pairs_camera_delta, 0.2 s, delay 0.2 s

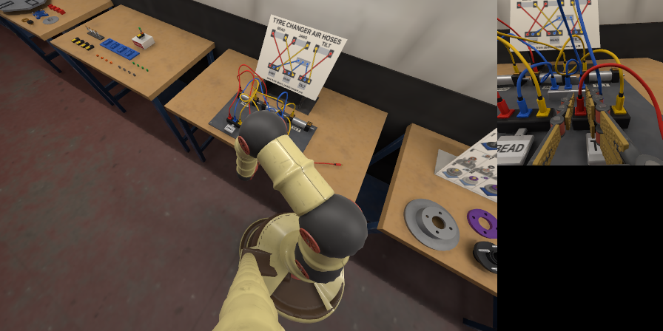R 130 -153 925, 53 -67 52, 84 49 -22, 21. Base. Camera 854, 0 -42 -91

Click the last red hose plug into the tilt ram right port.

position x=-15 y=+17 z=-20 rotation rx=-0.1 ry=-1.1 rz=-0.1 | base forward=+0 left=+0 turn_left=+0.0
